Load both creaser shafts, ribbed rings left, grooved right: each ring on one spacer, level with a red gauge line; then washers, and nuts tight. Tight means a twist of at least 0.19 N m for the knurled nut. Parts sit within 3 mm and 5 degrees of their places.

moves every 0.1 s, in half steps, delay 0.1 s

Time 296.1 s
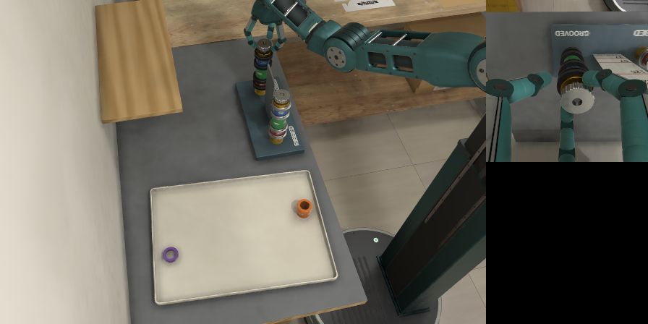C556 R524727512500600500468500405047t500469652i528516653m472516653e565674448

R478498483m503498499
R471500472m499500500
R464500475i496498499
R467500477i494497498
R482500478i493496498
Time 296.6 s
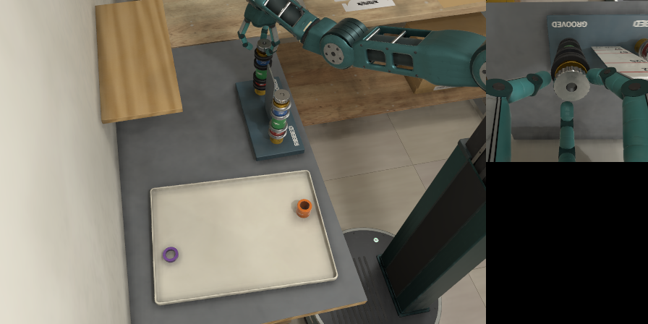C556 R518727506500600500468500405048t500469652i530517653m474515652e561672446

R506500482i494496498
R529500489i499499500
R533500493i501501501
R523500493t500505499i502501501
R509500492t500506499
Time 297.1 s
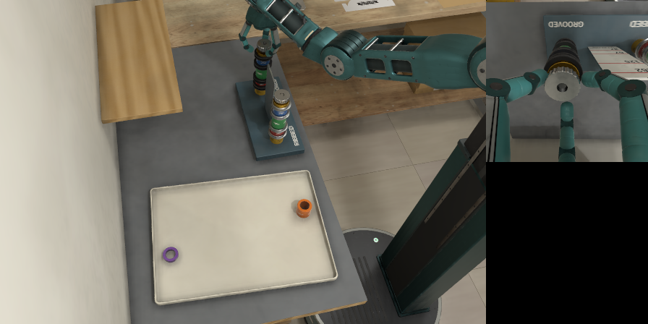C556 R521727505500600501468501405047t500465653i526515652m474515652e564679443

Rt500507499
Rt500508498
Rt500509498
R506500489t500509498
R517500481t500509498
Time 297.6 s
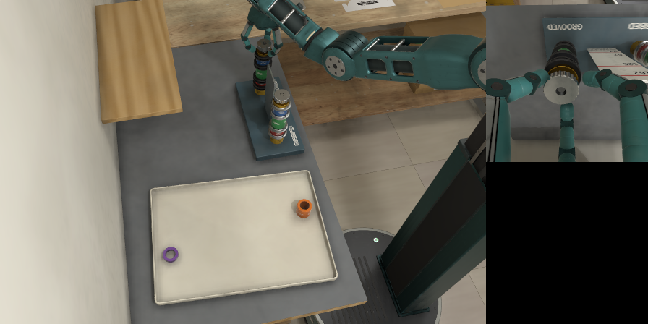C556 R522727505500600501467501405047t500466653i526515652m474515652e565680443

R525502481t500510497
R523500493
R511500509t500509497
R497500523
R491500534t500503499
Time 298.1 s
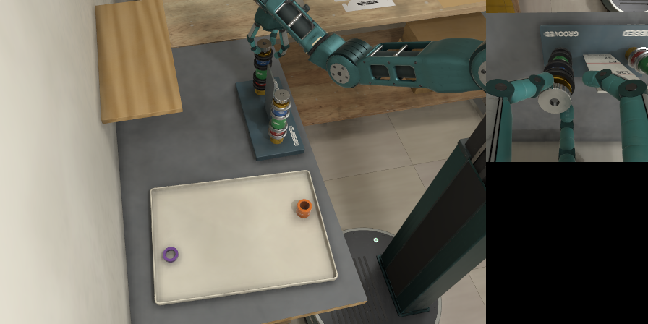C556 R526727504500600500468500405045t500474651i527515652m470518653e567682443

R495498542t500501500m504497499
R496498538t500499501m506497499
R490498525t500495502m507496498
R484498505t500495501m507496498
R478498483t500496501m503498499
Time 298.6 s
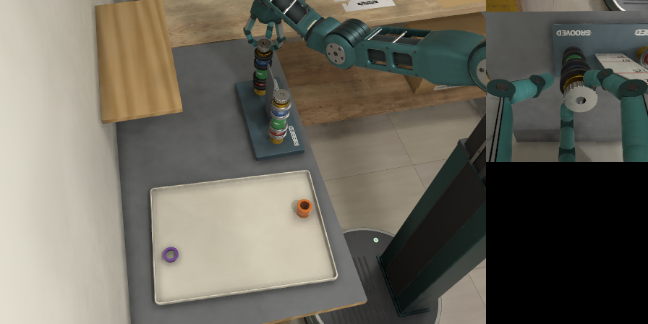C556 R523727511500600500468500405045t500471652i530517653m474515652e564673448

R472500474m499500500
R464502475i496498499m498501501
R468502480i495497498
R482500478i494496498
R507500481i494497498
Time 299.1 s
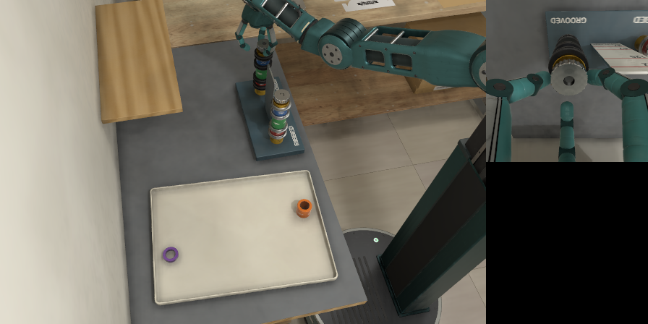C556 R517727505500600501468500405046t500468653i527516652m474515653e561673445

R530500488i498499500
R541502486i501500501
R540500478t500506498i502501501
R533500480t500507498
R525502494t500508498
